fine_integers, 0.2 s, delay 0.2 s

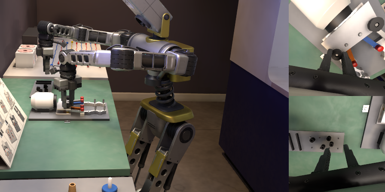R 439 -340 1032, 0 0 -100, 15 99 0, 35. L 447 -54 960, 0 0 -100, -98 -20 0, 25. Base. Camera 1033 1366 1547, -54 -78 -33, -83 55 7
43946,-33976,103245,2368,31326,-59,3520,44659,-5401,95974,-24329,19863,6,2511,0,0,0

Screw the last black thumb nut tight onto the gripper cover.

43952,-34003,103232,2368,31329,-54,3520,44629,-5487,95869,-12420,28847,8,1487,-14,-4,-4
